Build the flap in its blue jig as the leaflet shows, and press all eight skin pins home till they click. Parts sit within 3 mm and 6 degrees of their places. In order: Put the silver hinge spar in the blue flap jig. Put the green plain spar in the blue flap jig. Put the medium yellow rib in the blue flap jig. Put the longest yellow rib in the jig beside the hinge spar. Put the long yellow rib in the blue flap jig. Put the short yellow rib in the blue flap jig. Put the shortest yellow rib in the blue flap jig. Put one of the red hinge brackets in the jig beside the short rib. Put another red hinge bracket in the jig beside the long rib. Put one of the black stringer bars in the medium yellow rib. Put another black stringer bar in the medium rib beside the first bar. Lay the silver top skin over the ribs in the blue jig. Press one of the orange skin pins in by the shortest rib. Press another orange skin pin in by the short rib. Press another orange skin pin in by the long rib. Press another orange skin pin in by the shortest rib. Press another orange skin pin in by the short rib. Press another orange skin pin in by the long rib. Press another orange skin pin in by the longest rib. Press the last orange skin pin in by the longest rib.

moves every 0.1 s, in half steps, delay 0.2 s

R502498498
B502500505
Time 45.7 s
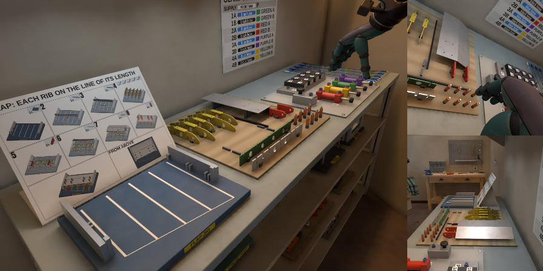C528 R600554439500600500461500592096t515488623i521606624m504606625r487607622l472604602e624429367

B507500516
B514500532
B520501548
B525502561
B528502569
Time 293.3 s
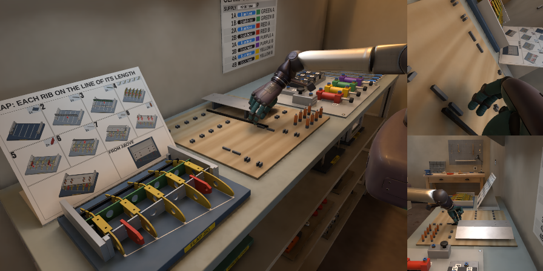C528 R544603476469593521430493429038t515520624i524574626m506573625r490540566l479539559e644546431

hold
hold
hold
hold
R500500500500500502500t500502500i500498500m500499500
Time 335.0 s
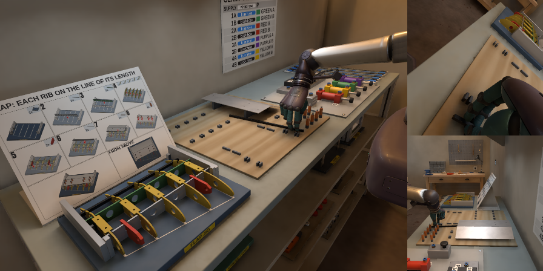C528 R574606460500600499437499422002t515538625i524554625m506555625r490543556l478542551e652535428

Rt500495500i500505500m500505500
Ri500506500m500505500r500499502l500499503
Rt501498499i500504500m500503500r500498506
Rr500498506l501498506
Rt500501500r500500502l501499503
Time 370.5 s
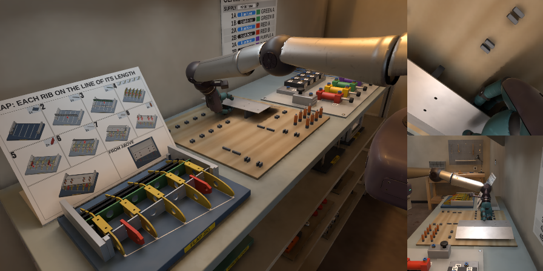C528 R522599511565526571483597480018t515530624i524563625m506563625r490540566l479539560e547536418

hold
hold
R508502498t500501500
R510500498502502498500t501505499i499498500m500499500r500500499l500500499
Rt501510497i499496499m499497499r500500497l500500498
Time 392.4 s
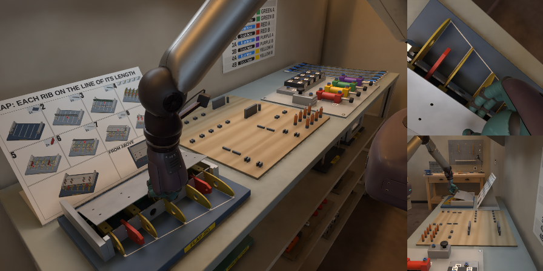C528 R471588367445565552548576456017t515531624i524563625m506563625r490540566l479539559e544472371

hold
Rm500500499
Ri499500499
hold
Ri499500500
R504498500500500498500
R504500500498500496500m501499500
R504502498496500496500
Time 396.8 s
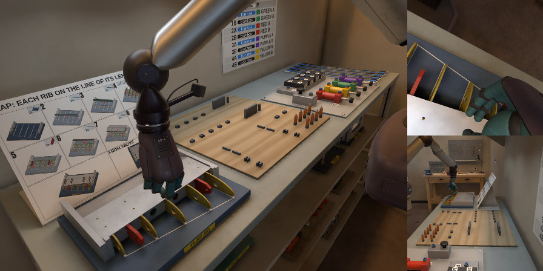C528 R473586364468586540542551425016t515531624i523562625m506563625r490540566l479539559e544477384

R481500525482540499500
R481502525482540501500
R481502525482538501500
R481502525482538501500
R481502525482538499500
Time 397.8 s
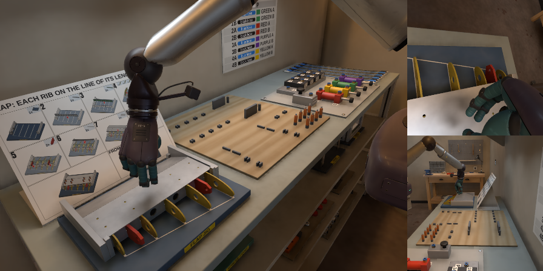C528 R465588374488595530497530405016t515531624i523562625m506563625r490540566l479539559e544485394

R481502525482538501500
R481502527482540499500
R479502527482540499500
R481504525482538499500
R479504525482538501500
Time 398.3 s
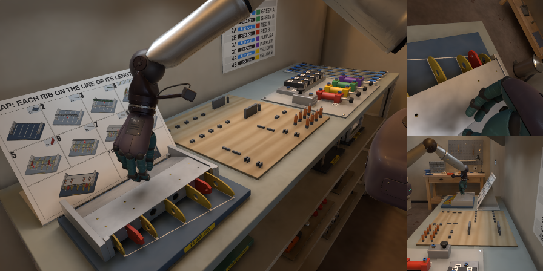C528 R461589378495598520472518406016t515531624i523562625m506563625r490540566l479539559e545488399

R483504525482536501500
R485508523484534499500
R489512521486532499500
R491516518488528501500
R493518514488526501500
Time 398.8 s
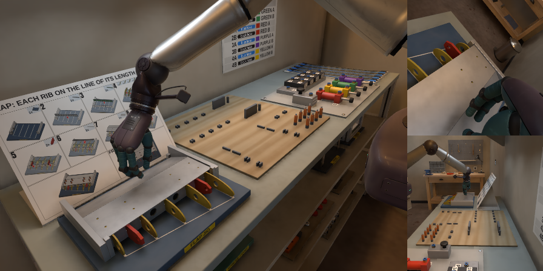C528 R458590382499599510451508413016t515531624i523562625m506563625r490540566l479539559e545492403

R495518512490522500500
R496514508492518500500
R498510508494512500500
R500506504496508500500
hold
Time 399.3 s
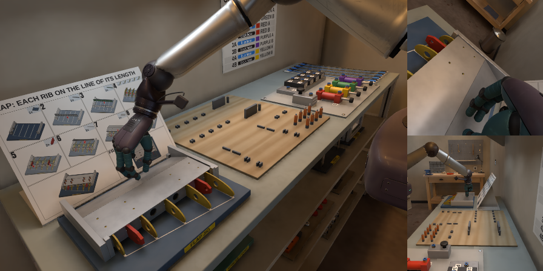C528 R456593385501600501435502424016t515531624i523562625m506563625r490540566l479539559e546495406

hold
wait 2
R504500500
R504504500
R504506500
R504506500
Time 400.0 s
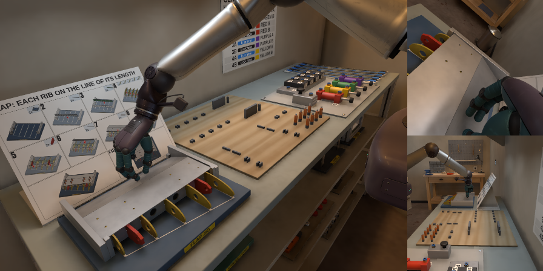C528 R455594386501600500433500426016t515531624i523562625m506563625r490540566l479539559e546496406

R502506500
R502506500
R502506500
Ri500501500
hold
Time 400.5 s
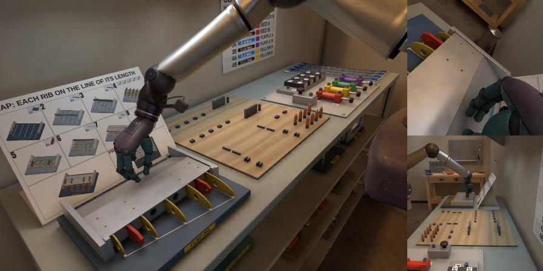C528 R455596385501600500433500426016t515531624i523562625m506563625r490540566l479539559e546497407

hold
R506502500i501503501
hold
R508504498
R510504496i501503501
hold
R510504494
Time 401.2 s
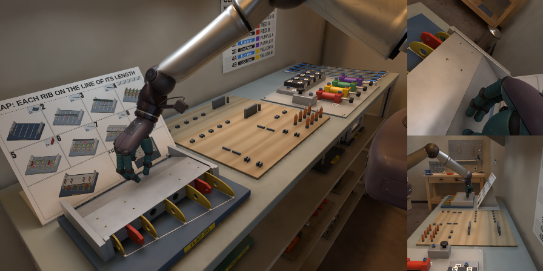C528 R455596386500600499432500426016t515531624i523562625m506563625r490540566l479539559e546497407

R510504496i501504501
R510504494
R512504493
R512504491
hold
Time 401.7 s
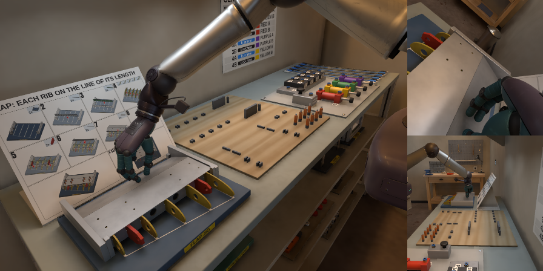C528 R456596385500600500432500427016t515531624i523562625m506563625r490540566l479539559e546496407

R512506491
Ri502504502
hold
Ri502505502
hold
Ri502506501
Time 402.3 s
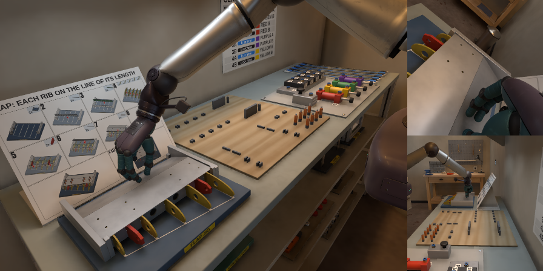C528 R456595385500600500432500427016t515531624i523561625m506563625r490540566l479539559e546495407

hold
R510506496
R510500496
R510490498
R508474498i502506501
R508458502500500500500t500499500i502505501
R508448508500502500500i500501500
R517448513500504500500i499496499
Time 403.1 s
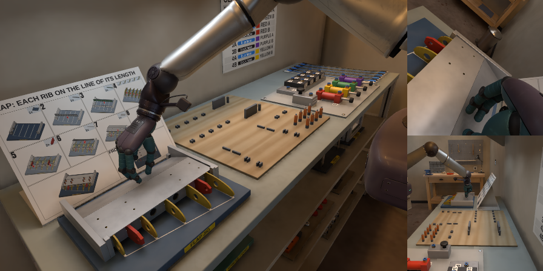C528 R457594384501600499432500426018t515531624i525566626m506563625r490540566l479539559e547495407

R539458528500514500500i498496499
R562472545500526500500i499497499
R585484562500534500500
R598494575500540500500m500501500
R604498579502540500500
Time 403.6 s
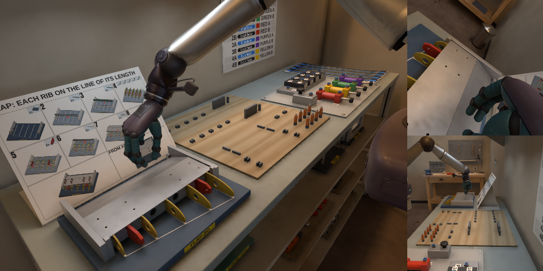C528 R463586389501600500427500432018t515530624i524564625m506563625r490540566l479539559e553487407

R608500581502542500500
R610498579502540500500
R612498581500542500500
R614494582500542500500
R614492582500542500500
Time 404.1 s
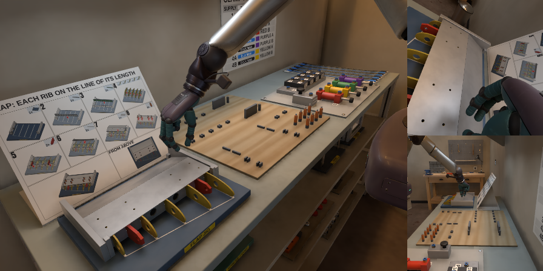C528 R483585404500600500411500455018t515530624i524563625m506564625r490540566l479539559e571477412

R612490583500540500500
R610492583500540498500
R610492583500540498500
R610494581500542498500
R610494579500542500500
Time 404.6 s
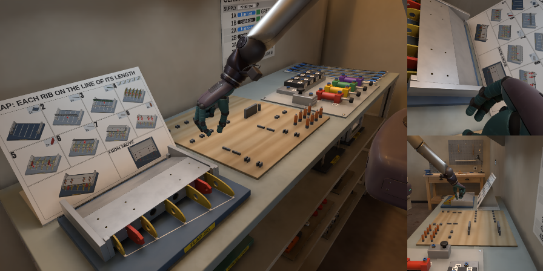C528 R502584418500600500402500478018t515530624i524563625m506564625r490540566l479539559e590470414

R608496579502542500500
R608498581502540500500
R608498581502540500500t500499500i500501500
R610496581500540500500e561486481
R612494581500542500500e557486477
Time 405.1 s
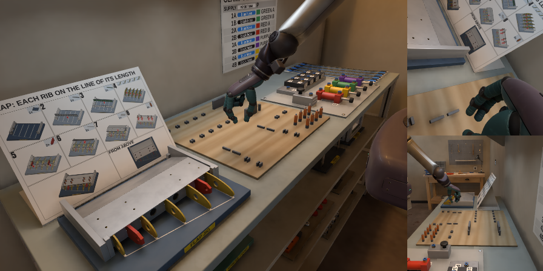C528 R525583435500600500400500509018t515530624i524563625m506564625r490540566l479539559e606467412

R610492581500542498500e551488475
R610494579500542498500e551492479
R608494581502542498500e545494482
R608496581502542500500m500501500e539496484
R606496581502542500500e533496486
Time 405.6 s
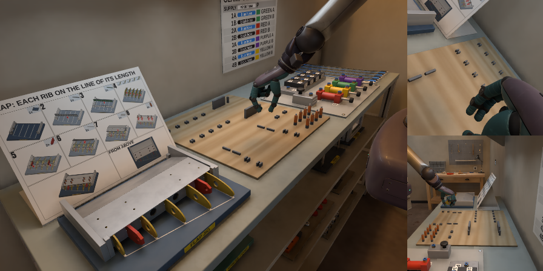C528 R547582451501600500407501536020t515529624i524564625m506564625r490540566l479539559e618465408

R604498579502540500500
R592506570500534500500
R579518556500526500500
R562528541500518500500
R552536529502512500500
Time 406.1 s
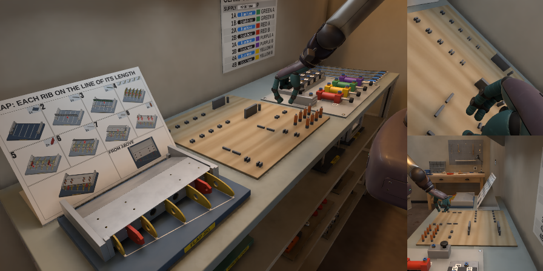C528 R566582466501600500419500559020t515529624i524564625m506565625r490540566l479539559e625464406

R543538522500510500500
R537536518500508500500
R529528515
R522522509502504498500
R514512505
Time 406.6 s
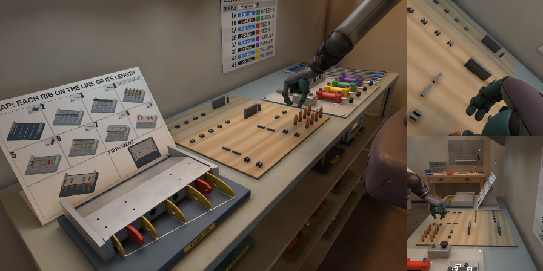C528 R575589472500600500424500565020t515529624i524564625m506565625r490540566l479539559e631470410

hold
R502502500
hold
hold
hold
hold
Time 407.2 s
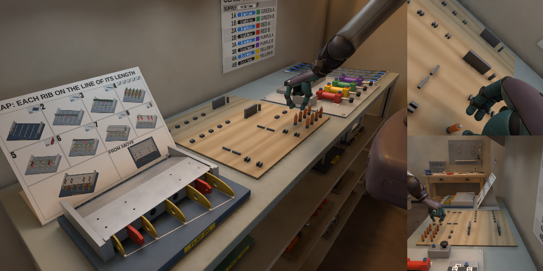C528 R578592473501600501425500566020t515529624i524564625m506565625r490540566l479539559e633472411

hold
R500498496
R498498494
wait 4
R500504496
R502510494498500502500
R502520492
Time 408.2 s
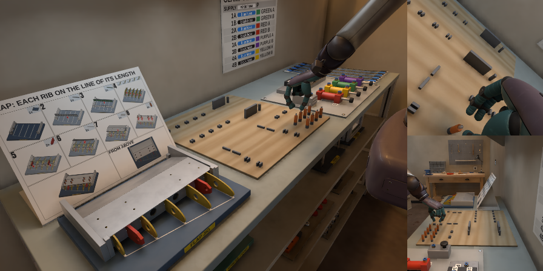C528 R578592473501600501425500566020t515529624i524564625m506565625r490540566l479539559e633472411

R502526492498502502500
R502528492
R500528494
R500526496
R500524496
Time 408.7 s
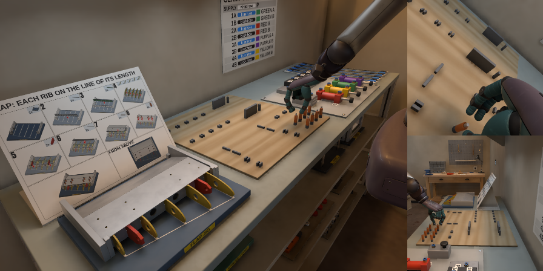C528 R578595472500600500426500567020t515529624i524564625m506565625r490540566l479539559e635475413

R502520496
R502518496
R500514496
R500510498
R500506498
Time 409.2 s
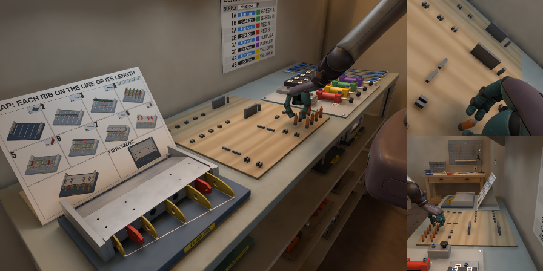C528 R578600472500600500426500567020t515529624i524564625m506565625r490540566l479539559e637479416

R500502498
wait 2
R500498498
R500496498500502502500t500504500i500496500m500495500
hold
Rt500504500i500496500m500495500
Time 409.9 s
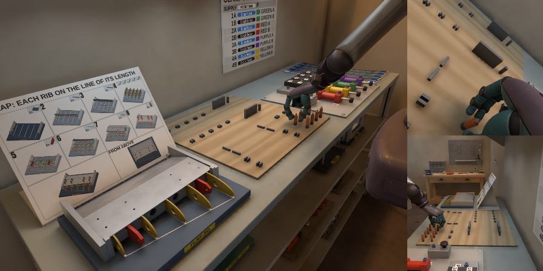C528 R578602471500600500426500567020t515529624i524564625m506565625r490540566l479539559e638480417

R500498498500500500500t500504500i500496500m500495500
Rt500504500i500496500m500495500
Rt500504500i500496500m500495500
Rt500499500i500496500m500500499
R502500498i500496500m500500499
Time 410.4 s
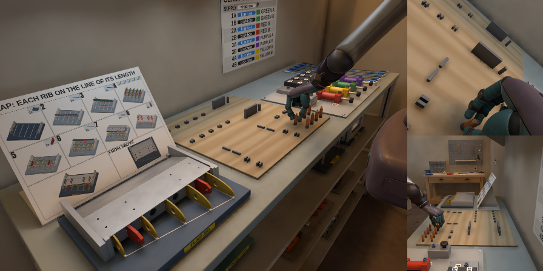C528 R577601472500600500426500568007t515535624i524558625m506557626r490540566l479539559e638480417

Ri500495500
Rt500504499i499500499m500498499
Rt501510497i499498498m500496498r500500498l500500499
Rt501512497i499498498m500495498r500500497l501500497
R500498498t501509497i499496499r500500497
